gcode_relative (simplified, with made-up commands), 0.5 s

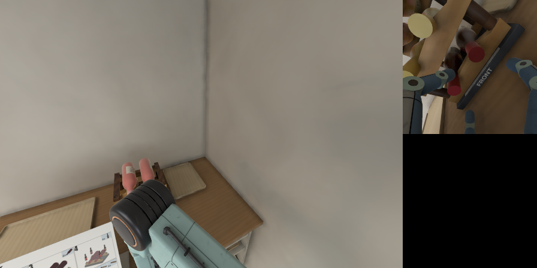R 525 194 60, 98 0 -21, -21 0 -98, 98, tips 0 -34 147, 59 34 146, -60 34 147. Base. Camera 50 168 743, 80 -41 -44, -45 -89 0

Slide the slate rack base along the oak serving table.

G91 G1 X25.1 Y0.3 Z-11.0 A0.0 B0.0 C0.0 S98.8
